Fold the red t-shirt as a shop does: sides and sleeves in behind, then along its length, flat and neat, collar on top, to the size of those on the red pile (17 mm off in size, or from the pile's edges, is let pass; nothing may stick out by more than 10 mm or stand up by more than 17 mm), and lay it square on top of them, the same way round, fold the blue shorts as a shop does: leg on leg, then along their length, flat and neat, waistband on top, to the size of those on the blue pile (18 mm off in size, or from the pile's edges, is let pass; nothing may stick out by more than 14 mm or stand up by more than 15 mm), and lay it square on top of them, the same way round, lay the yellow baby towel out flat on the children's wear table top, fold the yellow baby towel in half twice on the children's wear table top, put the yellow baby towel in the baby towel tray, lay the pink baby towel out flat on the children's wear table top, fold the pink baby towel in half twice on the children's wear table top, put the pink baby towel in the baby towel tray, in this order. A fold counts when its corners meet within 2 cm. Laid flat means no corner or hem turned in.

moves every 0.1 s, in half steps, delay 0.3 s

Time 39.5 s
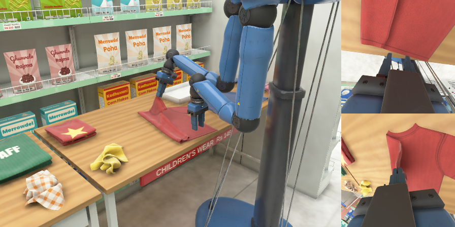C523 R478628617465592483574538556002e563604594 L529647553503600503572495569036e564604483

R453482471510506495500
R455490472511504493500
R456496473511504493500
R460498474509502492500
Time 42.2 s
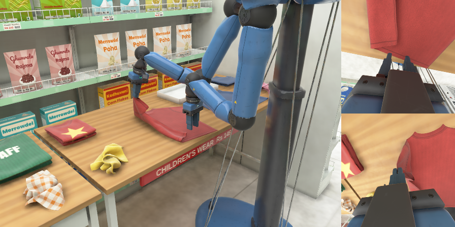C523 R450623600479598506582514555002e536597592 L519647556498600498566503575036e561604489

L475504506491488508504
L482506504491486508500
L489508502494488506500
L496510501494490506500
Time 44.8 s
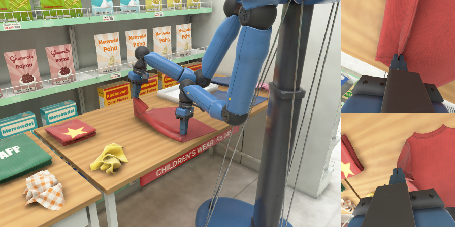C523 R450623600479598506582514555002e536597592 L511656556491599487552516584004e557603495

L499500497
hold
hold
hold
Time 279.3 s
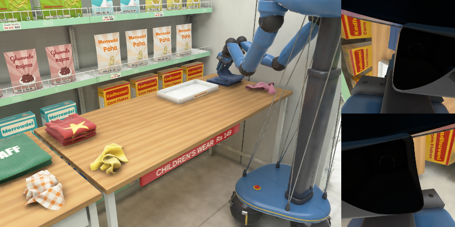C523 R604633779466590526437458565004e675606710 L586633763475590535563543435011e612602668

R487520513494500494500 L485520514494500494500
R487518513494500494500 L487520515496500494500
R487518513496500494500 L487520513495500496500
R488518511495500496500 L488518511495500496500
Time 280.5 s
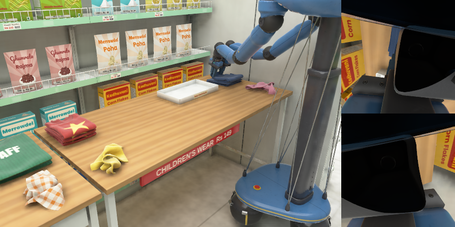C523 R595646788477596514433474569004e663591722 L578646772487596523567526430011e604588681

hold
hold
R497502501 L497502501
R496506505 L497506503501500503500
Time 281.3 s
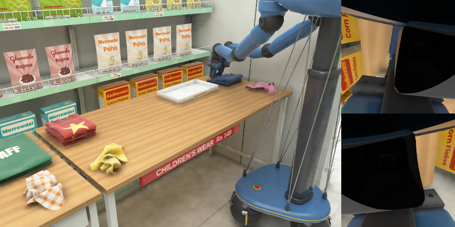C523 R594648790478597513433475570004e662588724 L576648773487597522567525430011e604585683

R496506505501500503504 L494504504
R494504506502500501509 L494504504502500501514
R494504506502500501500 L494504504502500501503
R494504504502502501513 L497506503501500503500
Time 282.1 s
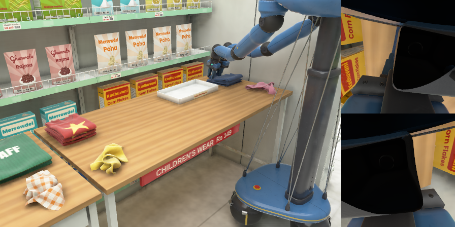C523 R592649792477596516434473570020e661586725 L574649775485596524567528431025e603583684

R499506502502500501500 L497504501
hold
R500506500500500500500
hold
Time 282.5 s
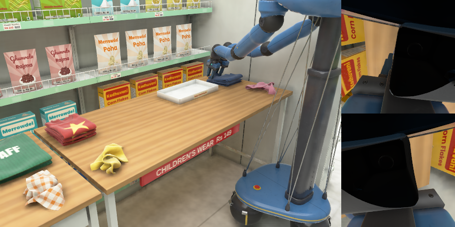C523 R591649792475596516434471569027e661586725 L574649776485595525567529431029e603583685

hold
hold
R497508501502500501500 L499506502501500503500
R496508505 L496506505
R494508506503500503500 L494508506503502503500
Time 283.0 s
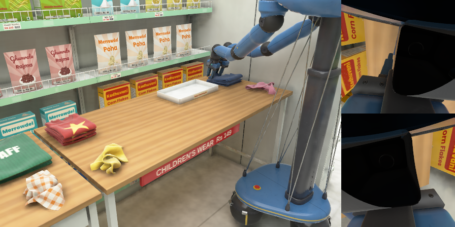C523 R591649792475595517434471569027e661586725 L574649776485595526567529431029e603583685

R490510509504500506500 L490508509503500503500
R490510509505500504500 L489508509503500505500
R489512513505500504500 L487510513504500506500
R487512515504500506500 L487510515506500506500
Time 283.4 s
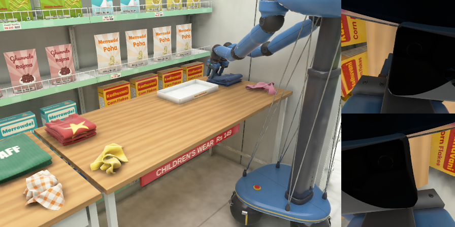C523 R590649793473594519435467568028e661586725 L573649777482594528566532432030e603582685

R485512514504500506500 L484512516506500506500
R484512518507500504500 L484512518504500506500
R483512520507500504500 L482512517504500506500
R484512516504500506500 L482512515506500506500
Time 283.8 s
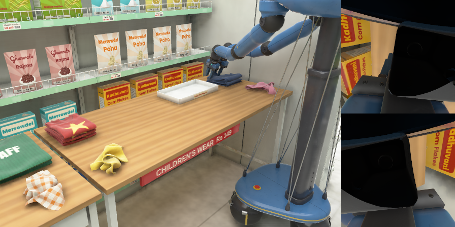C523 R588648795470593522436464567027e660585726 L571648779479593531564537433030e603582685

R488512511504500506500 L487510513
R494506506 L493504508503500503500
R497500503 L495496503
R497492501 L497488501
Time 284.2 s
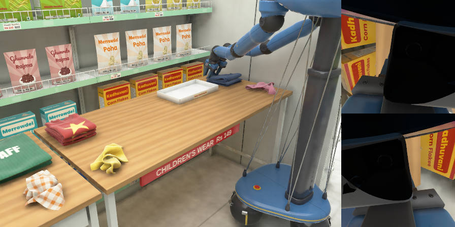C523 R586648798467591525437459566027e660584726 L568648782476591534563541434029e602579687

R500482500 L500480500
R501476498 L503478497
R503478497502500501504 L506478496500500500505
R511480493500500500500 L509478492
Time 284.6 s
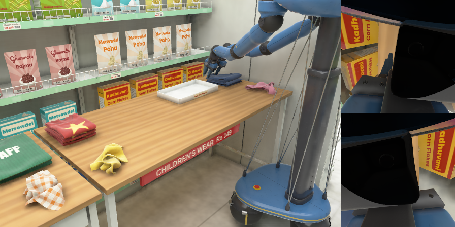C523 R585646799466591526437458566027e660585726 L567646782475590535562542434029e602582685

R518482491498500499511 L513482487499500497511
R523480489496500499500 L516480482
R527478484496500499508 L520476479499500497511
R529474482497498497500 L523474474497500495500
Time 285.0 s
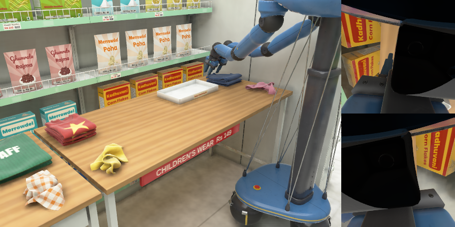C523 R588641797467591525437459566038e662589724 L570641780476591534563541434041e603585683

R532472481497498497509 L524470472497500495508
R534468480494500498500 L526468473497500497500
R537468479494500498510 L529468472497500497510
R539468479495500496500 L529466470497500495500
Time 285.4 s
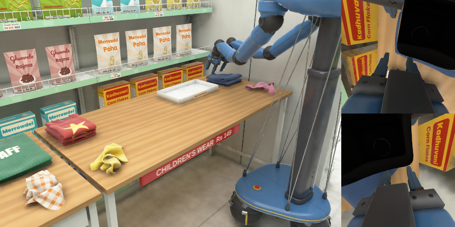C523 R594636794468592523436461566055e666594722 L574635775479592533564539434057e605591678

R539466479495500496509 L529466470497502495508
R537466479494500498500 L529466470496502494500
R537466479494498498508 L529466470496500494508
R535468482495498496500 L527468471
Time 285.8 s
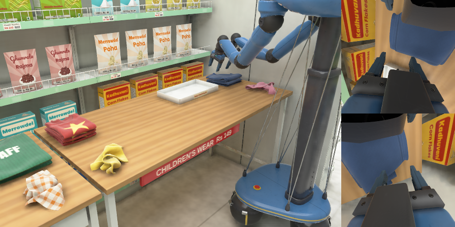C523 R602629789470593520435465568074e670598720 L581628769482593532565536433075e608596675

R533470484495500496507 L526472473497500497506
R529470484 L525474477497500495500
R527474484496500499505 L522476478497500495505
R523480487 L517480480
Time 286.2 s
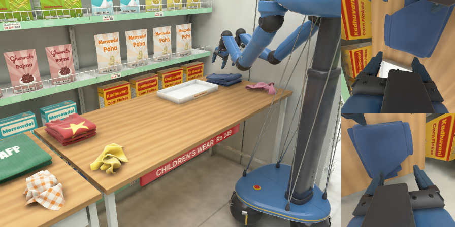C523 R611620784471594516434468568089e673600719 L587620761485594530566532432089e610598673

R518484489496500499500 L514484484
R511490493 L508490490498500499500
hold
hold
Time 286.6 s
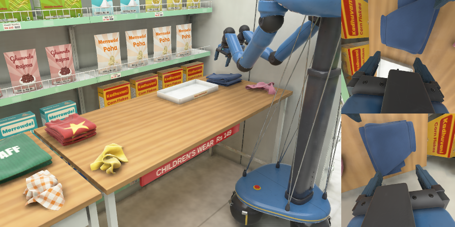C523 R615617781472595514434470569094e675601719 L591616758487595529566530431094e611599672

hold
hold
hold
R502512501499500497493 L505512504499500497493
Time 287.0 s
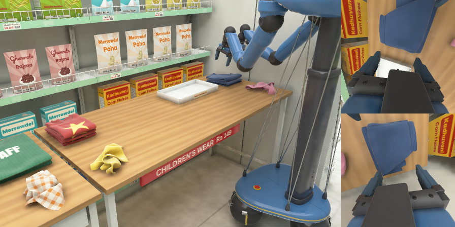C523 R616616781472595513434471569094e675601719 L591616757487595528566529431094e611599672

R502526501498500493483 L508528507495500496483
R500538500496500492500 L510538508492500497500
R500542500496500492470 L510542508491500497470
R502544501495500490500 L512544508491500495500
R502546501495500490474 L514546509491500495484
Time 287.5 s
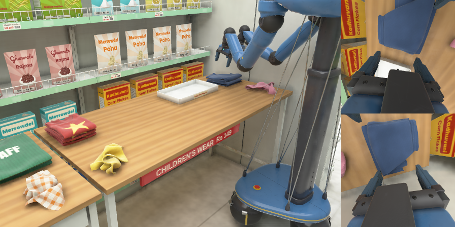C523 R616620781475596512433474570094e675601718 L592620758489596526567526430087e611598672

R500548500495502490500 L512548508489500494500
R500548500493502489484 L511546506487498494484
R499546502494500487500 L507544504489498494500
R500544500496500488500 L505542504489500494500
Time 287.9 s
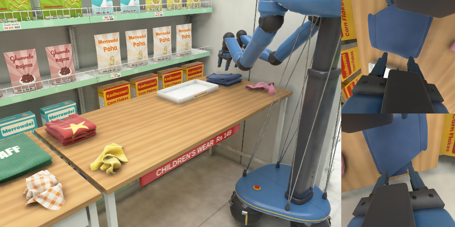C523 R616631782482598508432482571050e674601718 L595631760492598518568519429049e612596675

R501538498498500493500 L502538501493500496500
R503534499497500497500 L501534498497500497500
R503530499 L501528498
R503524499 L501522498
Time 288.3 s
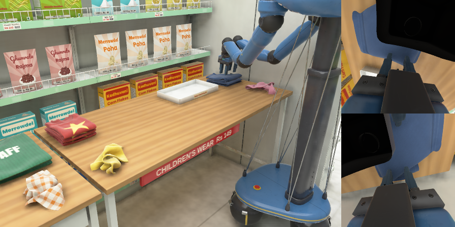C523 R616641782491600504431491572034e672599719 L596641762497600509569509428034e611593678

R501520498501500498500 L501518498498500499500
R501516498 L501514498
R503508499 L503508499
R506504496 L504504495
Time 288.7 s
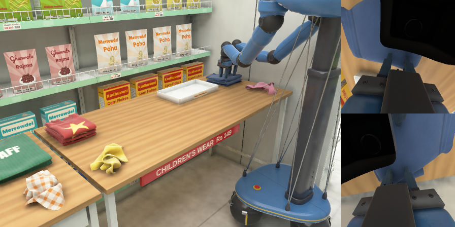C523 R616648781492600503431493572034e672599719 L596647761498600508569507428034e611593678

R507500492 L506500494
R508500490 L507500492
R508502488 L507500492
R511502487 L507500492
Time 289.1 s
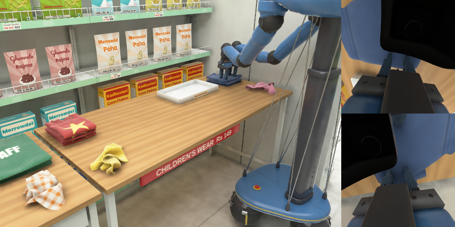C523 R617649781493600503431493572034e673600718 L597648760498600508569507428034e611594677

R511502487 L508500490
R510502489 L508500490
R508502488 L505500491
R508502488 L505500491
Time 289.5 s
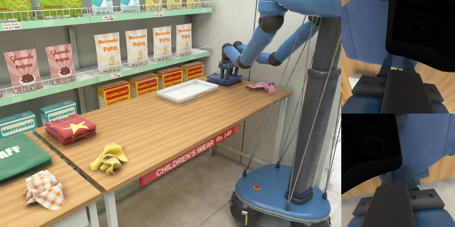C523 R619649779493600503431493572034e675603716 L599648759498600508569507428034e612596675

R508502488498500499500 L504500493
R508502490 L504500495
L503500497
hold
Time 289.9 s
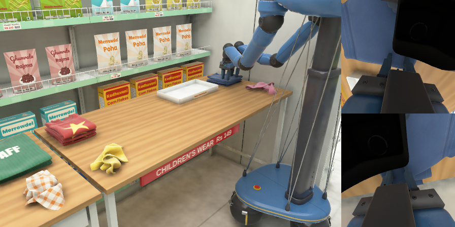C523 R621649776493600503431493572034e676604714 L600648757498600508569507428034e613598673

R503502499
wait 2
R503504499 L501502498
R503508499 L501506498498500499500
R503510499499500497500 L501508498
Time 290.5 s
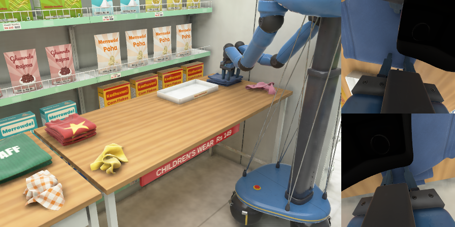C523 R621649776493600502431493572034e676605714 L600648756498600508569507428034e613598673

R503512499 L500510500496500499500
R503516499497500495500 L500514500
R503518499 L501514498496500499500
R503520499499500497500 L501516498
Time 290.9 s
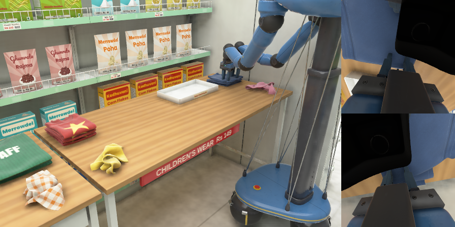C523 R621649776493600502431494572034e676604714 L600649756499600506569505428034e613597674

R503520499 L501518498
L501518498497500501500
R503520499
hold
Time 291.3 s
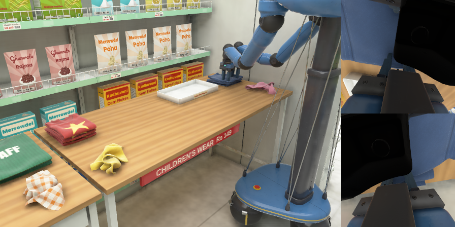C523 R621650776496600502431496572034e675603715 L600650756499600505569504428034e612596675

hold
R503490499 L501488498
R506462500498500499490 L501458496498500499490
R525452502500500500490 L505450485500500500490
R544458502500500500466 L509458467502500501466
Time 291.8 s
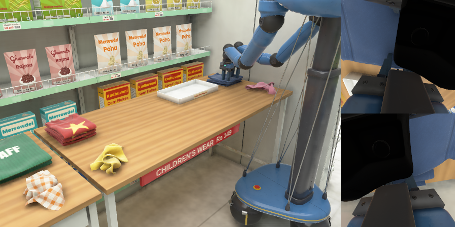C523 R621648775496600501431496572034e675603715 L600648756499600504569503428034e612596675

R552480501 L513482456
R551500500499500502500 L511502460
R531526502 L506526477
R513544504 L501544496
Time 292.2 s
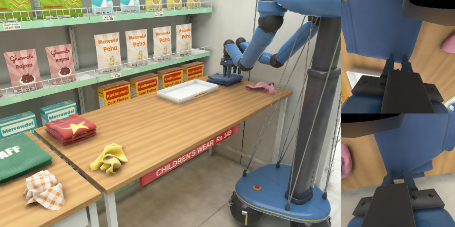C523 R628641776496600501431497572024e678605715 L602640751499600505569504428024e613601670

R505550504 L501546504
R505542504 L503538503
R506526502 L502522501
R504510499 L503504499
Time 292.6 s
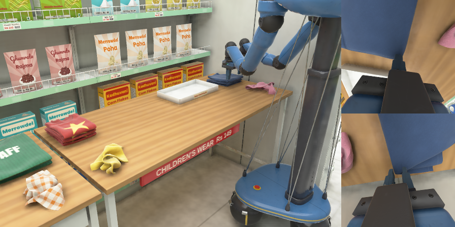C523 R633646776499600502430497572017e681607713 L602647747499600504569504428000e614603667

R504484501 L502482501
R501460503 L505460504
R492448493 L515452511
R482454479 L528458518
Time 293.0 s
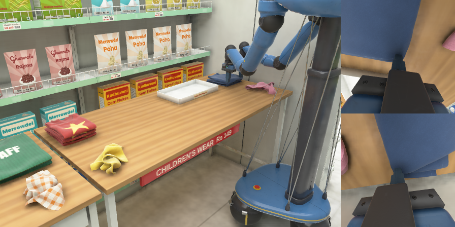C523 R633649776498600502430498571000e681607712 L603649747499600505569504428000e614604666

R474476470 L532478519
R472502471 L527504520
R481526481 L515528513
R494542494 L503542503
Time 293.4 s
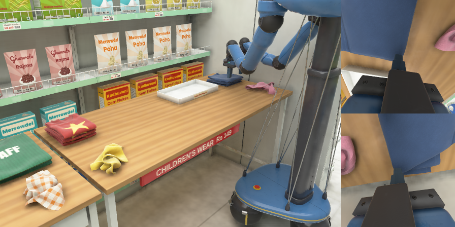C523 R630641772496600501431496572000e679607712 L608640750499600504569504428000e616601671

R500544500 L500544500
R500536500 L501536498
R500520500 L501520498
R503506499 L501506498
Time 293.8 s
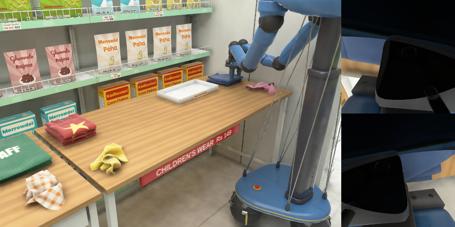C523 R627647770496600500431497572000e680608710 L609647752499600504569504428000e617600671

R502484501 L501484498
R503460503 L502460501
R511452512 L513452513
R521460520 L525460521
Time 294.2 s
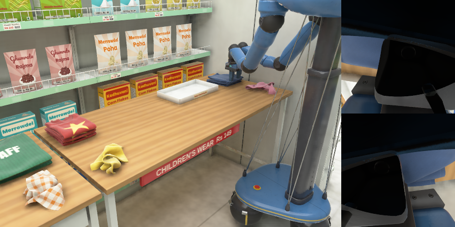C523 R627649769495600501431496572000e680608710 L610649752499600505569504428000e617601670

R526480523 L530480525
R526502523 L526504523
R515526513 L514526515
R505544504 L504540506
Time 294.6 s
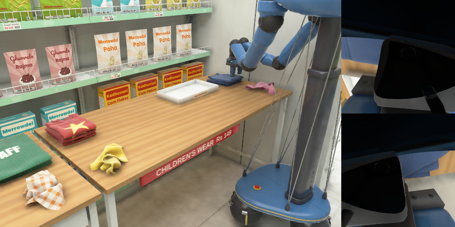C523 R630640773495600501431496572000e680607713 L613640755499600505569504428000e618597675

R502546501 L501542503
R502538501 L502536501
R502522501 L503520499
R502506501
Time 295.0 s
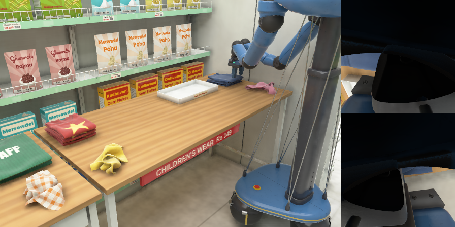C523 R632647775497600501431497572000e681608712 L616647758499600504569504428000e619596676

R504496501 L496500499
R503484503 L496486499
R503470503 L498472499
R503460503499502502514 L502462501500500500514
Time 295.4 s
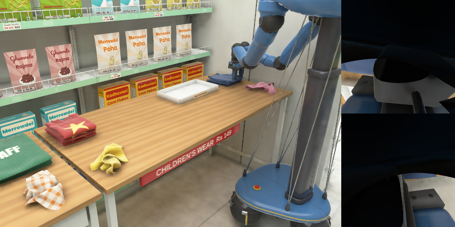C523 R632650775496600501430497571000e682608712 L616649758499600505569504428000e619596676

R504456501501502504507 L503458499502500501508
R502454501503500505519 L501458498504500501520
R501454503502500507500 L498458499507500504500
R499454504502500511520 L494458500509500505529
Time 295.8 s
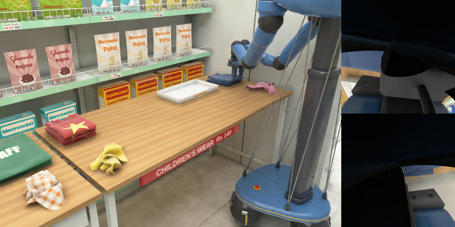C523 R632643775496600501431497572005e681607713 L615641758499600505569504428000e619596676

R496452505504500512500 L488460498509502505500
R494452506506502513523 L484460497509502505536
R489454507506502513500 L480458497509500505500
R487458508506500513515 L475460498509500505521
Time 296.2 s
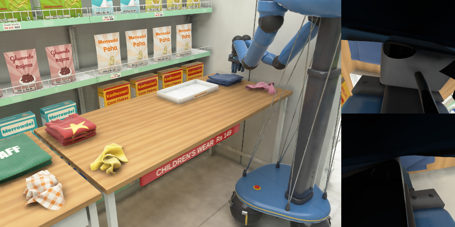C523 R631634775491600504430491571034e681607713 L613632758496599511569511428029e619597675

R482460509504498512500 L470466496509500505500
R478462509503498509513 L465470497509500505513
R477468507503500509500 L465472497509500505500
R475474504503500509511 L464476494509500505510
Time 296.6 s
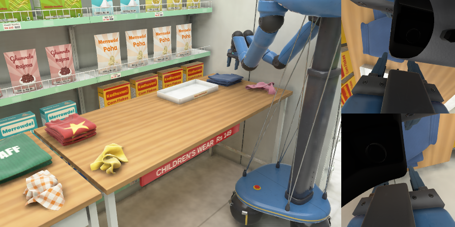C523 R629626776483598509432482571063e680606715 L609624757493598518568518429064e617598673

R475478504504498508500 L464480494507500504500
R477480505504498508507 L468484495507500504507
R482484504504500508500 L470488494505500504500
R485488506 L476490496506500502500
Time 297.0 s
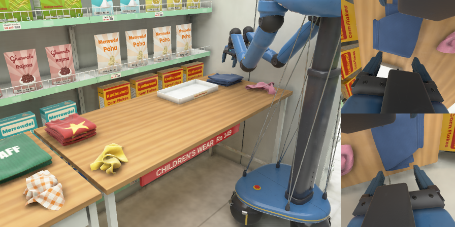C523 R623619778476597511433476570087e678604717 L601619756490596524567525430087e615599672

R491494503501500503500 L486494497
hold
hold
hold
